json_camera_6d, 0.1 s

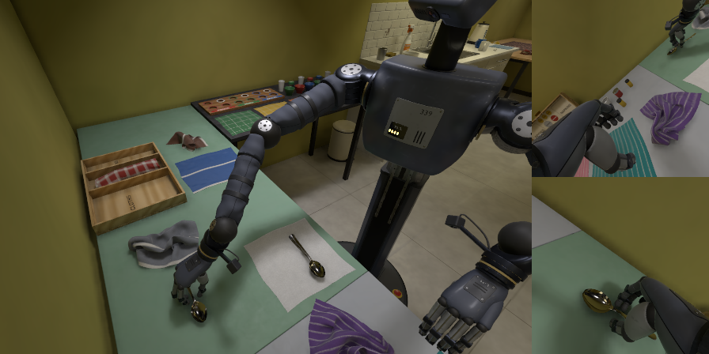R -204 335 729, -6 84 53, -85 24 -48, 21, tips 15 29 124, 21 65 125, 4 65 125, -10 37 86, -21 40 59. L 343 294 520, -13 85 50, 84 -17 52, 60, tips 15 -10 124, 21 -84 126, 4 -84 125, -12 -84 121, -27 -87 109. Base. Camera 732, 2 -79 -61
{"right": {"position": [-0.204, 0.335, 0.729], "rotation": [0.530, 0.481, -0.698, -0.846, 0.239, -0.478], "gripper": 0.021, "thumb": [0.015, 0.029, 0.124], "index": [0.021, 0.065, 0.125], "middle": [0.004, 0.065, 0.125], "ring": [-0.010, 0.037, 0.086], "little": [-0.021, 0.040, 0.059]}, "left": {"position": [0.343, 0.294, 0.520], "rotation": [-0.529, -0.490, 0.693, 0.838, -0.174, 0.517], "gripper": 0.060, "thumb": [0.015, -0.010, 0.124], "index": [0.021, -0.084, 0.126], "middle": [0.004, -0.084, 0.125], "ring": [-0.012, -0.084, 0.121], "little": [-0.027, -0.087, 0.109]}, "base": [0.000, 0.000, 0.000]}

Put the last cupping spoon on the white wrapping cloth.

{"right": {"position": [-0.204, 0.335, 0.728], "rotation": [0.531, 0.482, -0.697, -0.845, 0.239, -0.478], "gripper": 0.018, "thumb": [0.015, 0.032, 0.124], "index": [0.021, 0.063, 0.125], "middle": [0.004, 0.063, 0.125], "ring": [-0.010, 0.037, 0.088], "little": [-0.021, 0.039, 0.060]}, "left": {"position": [0.343, 0.294, 0.520], "rotation": [-0.529, -0.490, 0.693, 0.838, -0.174, 0.517], "gripper": 0.060, "thumb": [0.015, -0.009, 0.124], "index": [0.021, -0.084, 0.126], "middle": [0.004, -0.085, 0.125], "ring": [-0.012, -0.084, 0.121], "little": [-0.028, -0.087, 0.109]}, "base": [0.000, 0.000, 0.000]}
